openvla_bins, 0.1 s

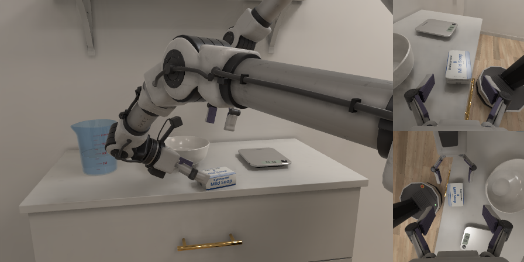R 57 -11 819, -22 97 12, -40 -20 89, 96. L 7 107 810, 80 39 45, 40 21 -89, 96. Camera 334, -1 -97 -23

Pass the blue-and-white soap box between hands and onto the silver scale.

128 128 128 128 128 128 255 133 130 131 128 128 128 255
